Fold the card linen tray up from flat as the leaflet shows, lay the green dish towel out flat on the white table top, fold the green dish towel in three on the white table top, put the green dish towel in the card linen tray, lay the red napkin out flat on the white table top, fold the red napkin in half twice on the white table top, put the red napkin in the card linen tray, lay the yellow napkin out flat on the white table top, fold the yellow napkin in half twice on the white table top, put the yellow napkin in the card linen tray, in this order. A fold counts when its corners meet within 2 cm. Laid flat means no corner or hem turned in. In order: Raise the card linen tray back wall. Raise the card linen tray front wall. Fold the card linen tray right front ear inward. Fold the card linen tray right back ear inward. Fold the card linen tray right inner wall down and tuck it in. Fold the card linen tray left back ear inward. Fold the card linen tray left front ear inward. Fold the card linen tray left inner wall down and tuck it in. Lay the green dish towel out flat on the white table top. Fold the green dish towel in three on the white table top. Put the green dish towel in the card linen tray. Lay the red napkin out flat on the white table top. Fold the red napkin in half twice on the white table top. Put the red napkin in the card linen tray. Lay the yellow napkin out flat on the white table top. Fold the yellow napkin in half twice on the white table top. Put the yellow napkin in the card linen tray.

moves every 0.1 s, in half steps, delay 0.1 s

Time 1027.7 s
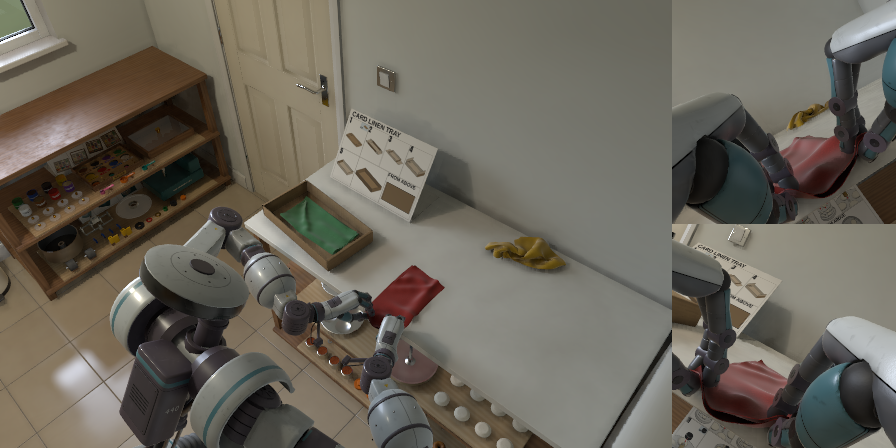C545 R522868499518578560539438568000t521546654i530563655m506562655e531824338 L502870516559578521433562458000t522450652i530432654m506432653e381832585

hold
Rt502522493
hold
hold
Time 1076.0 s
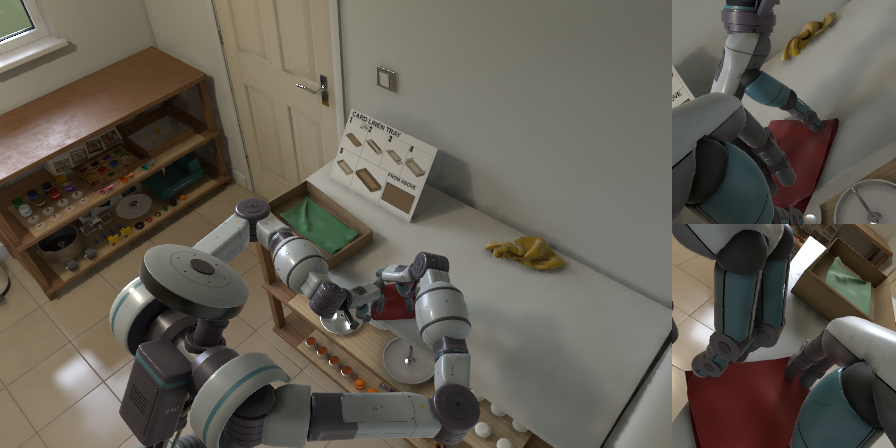C545 R526868531500600500428500570114t522491653i529625654m506625655e548820404 L506861510514598513428519433023t522463653i530420655m506420654e411818578

L502500502503498495500m500501500
Rm499500500 L507498505507498493500t500493498i500506498m500502499
L509500507509498493500t500498500i500501500m500502500
L509498507509498491500t500496499i500503499m500502500
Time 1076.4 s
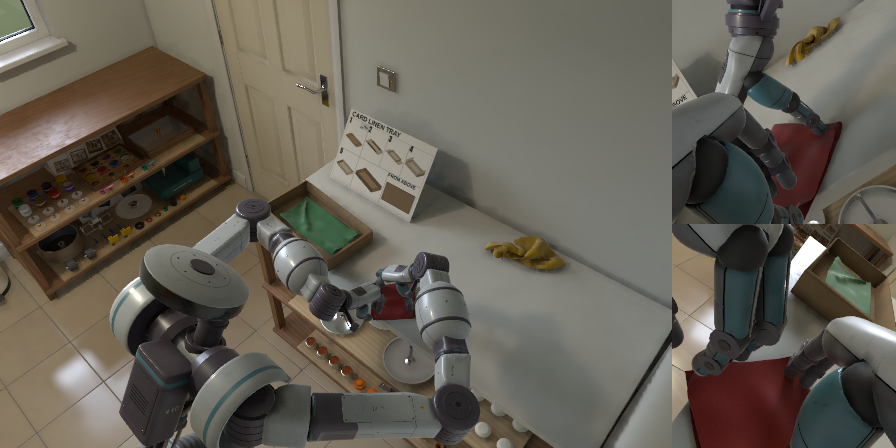C545 R526868530500600500428500570114t522491653i529625654m506625655e548820404 L507860511517597517430524433016t522460652i530425654m506422654e411818578

L509500507509496491500t500502501i500500501m500500501
Ri501500500 L507500507509496493500t500499501i500502500m500503500
L509502507509498493500t500499500i500501500m500501500
L509502507507498491500t500492498i500506498m500504499
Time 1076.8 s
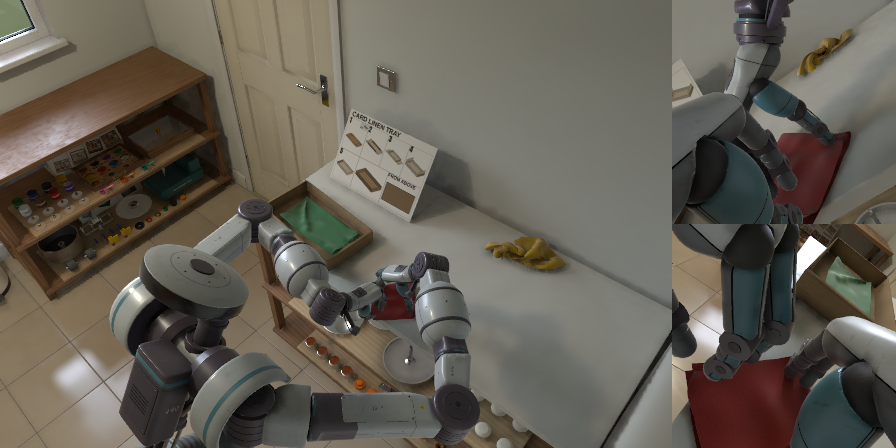C545 R526868530500600500428500570114t522491653i530625654m506625654e548820404 L509860512522595523433532433014t522460653i530426655m506424655e413818577

Ri500500501 L507502507507498491500t499500500i500501500m500501500
L507500507509498493500t500496499i500502499m500502499e508494497
L507504507509498493500t500502501i500498501m500501500e508494497
L507506507507498493500t500498500i500501500
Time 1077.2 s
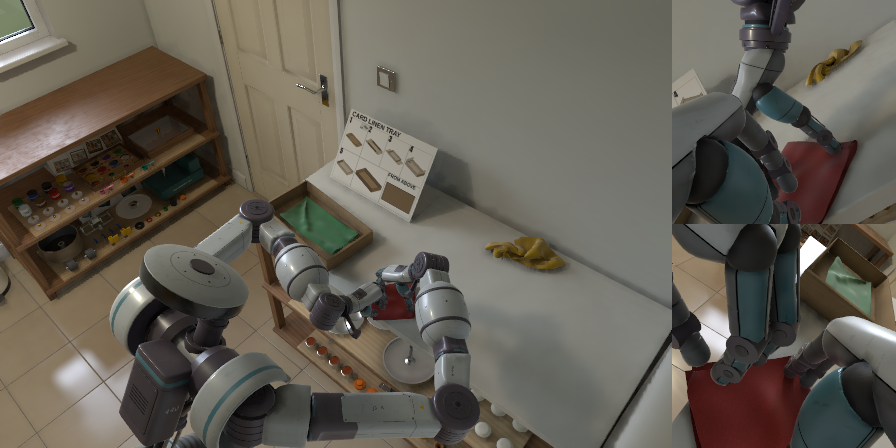C545 R526868530500600500428500570114t522491653i530625655m505625654e548820404 L510860514528592529436540434008t522456652i530429654m506427654e414818577

L505508505505500495500t500502501i500498501m500500501
L505508505505500495500
Rm500500501 L505510505505500495500
L505508507505500493500
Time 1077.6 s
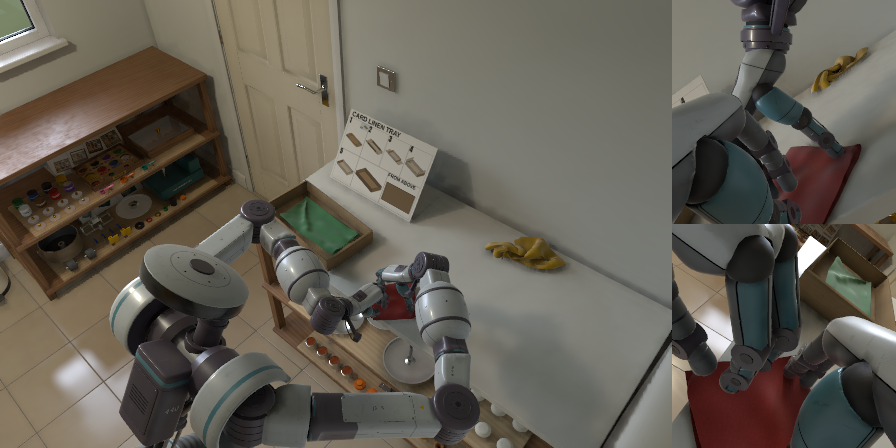C545 R526868530500600500428500570114t522491653i530625655m505625654e548820404 L512861515531589532438545436010t522457653i530427654m506427655e414818576

Ri500500499 L505508505505500495500
L503510504504500497500
L502512502
Rm500500499 L502512500
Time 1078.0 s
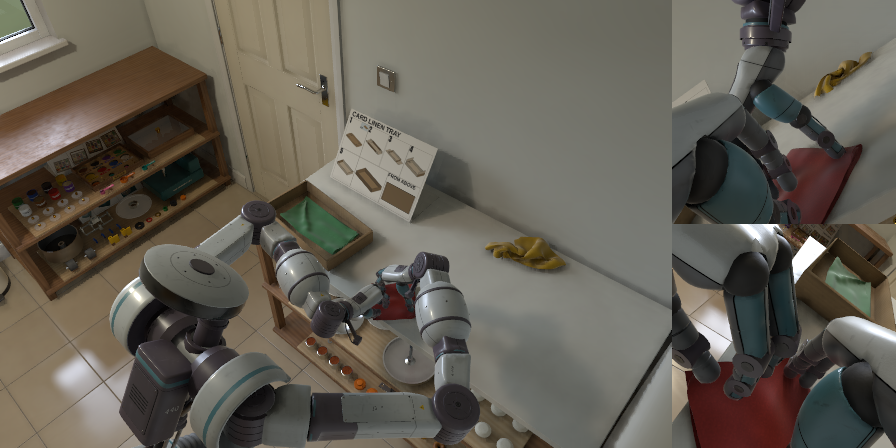C545 R526868530500600500428500570114t522491653i530625654m506625655e548820404 L512863516533588535439548437010t522457653i530427655m506427655e414819576

L500512498e504502497
L495508495502500498500e504500497
L493506493e504502497
Ri500500501 L493506491502500498500
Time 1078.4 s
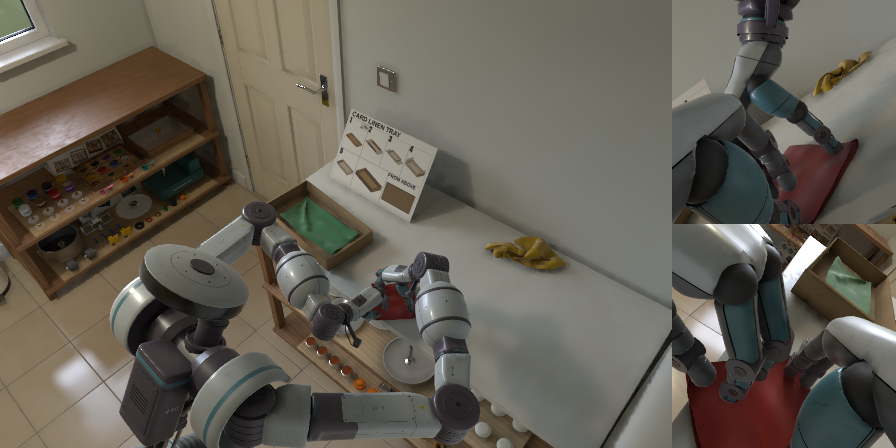C545 R526868530500600500428500570114t522491653i530625654m506625654e548820404 L512865515534587536440549438010t522457653i530427655m506427655e415820576

Rm500500501 L493506493504500497500
L493504493505500495500
L493506491505500495500
L493508491507500493500
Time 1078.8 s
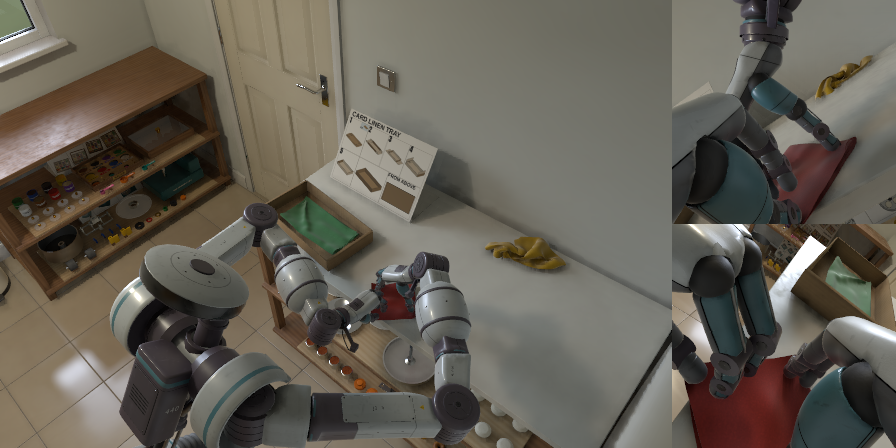C545 R526868530500600500428500570114t522491653i530625655m506626654e548820404 L510866514537585538441553439010t522457653i530427655m506427655e415821575

L493510493509500493500
Ri500500499 L493510493509500493500
Rm500499500 L493510495507498493500e511502492
L495510495507500493500
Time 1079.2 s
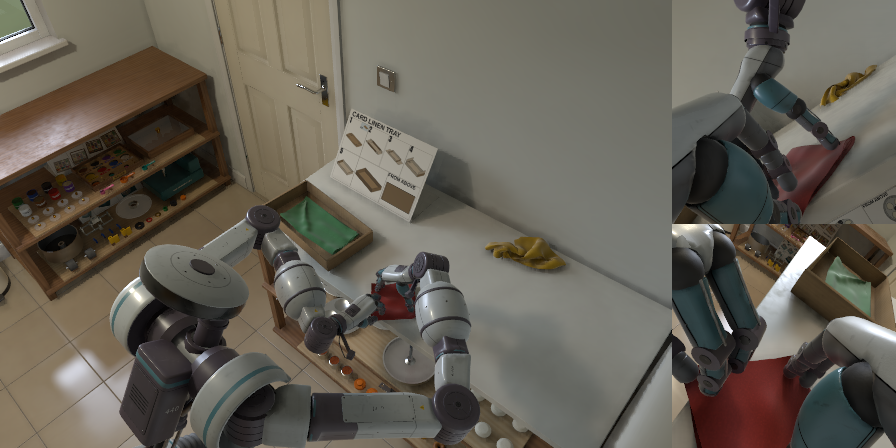C545 R526868530500600500428500570114t522491653i530625655m506626655e548820404 L509867512541581543444559442010t522457653i530427655m506427655e417823574

hold
hold
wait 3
L500502500
L500506500502500498500
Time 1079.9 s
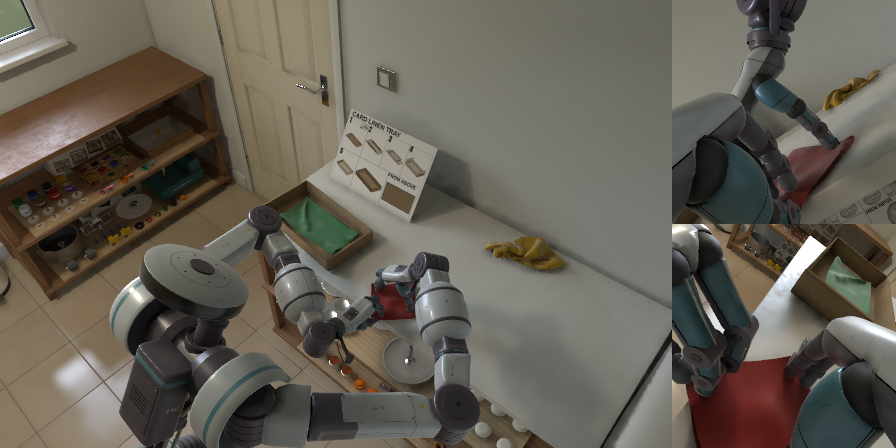C545 R526868530500600500428500570114t522491653i530625654m506625654e548820404 L509868512543579545445562444010t522457653i530427655m506427655e418823573

Ri499500501 L500508500503498495500
L500510500505500495500
L500510500505500495500t500499500i500501500m500501500
Ri500499500 L500512500506500497500t500495499i500503499m500502499
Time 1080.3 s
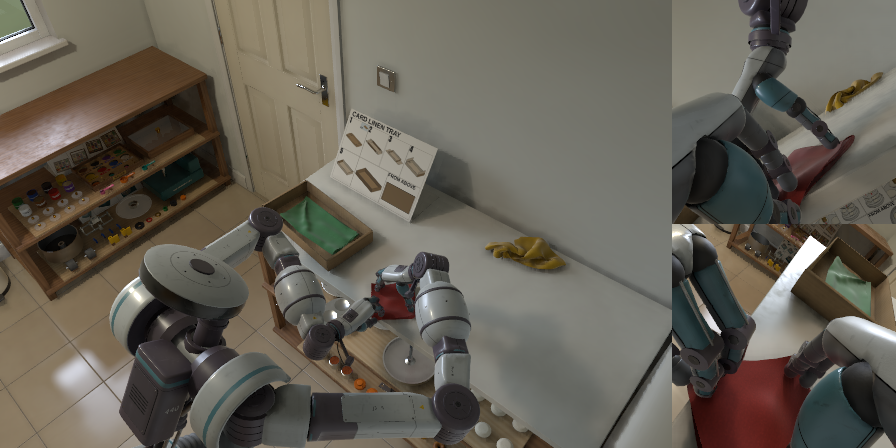C545 R526868530500600500428500570114t522491653i529626655m506625654e548820404 L509869512545576546447564445010t521457653i530427655m506427655e418824572

L500510502504500497500t501491497i500506498m500504498
Lt501490497i500507498
Rm500500501 Lt500494498i500504499
Lt500496499i500503499
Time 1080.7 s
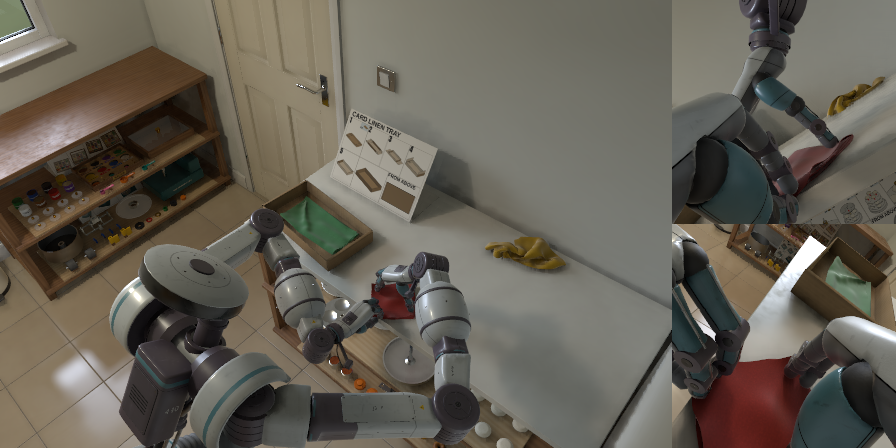C545 R526868530500600500428500570114t522491653i529625655m506625654e548820404 L509871512546574548448567447000t523449651i530432653m506430653e419825572

Ri501500500 L500502500t500497499i500502499
Lt500499500i500501500
Lt499500500m500501500
Ri500499500 Lt500501500i500499500
Lt500502501
Lt500503501i500498500
Li500498501
Rm500500499 Lm500500501
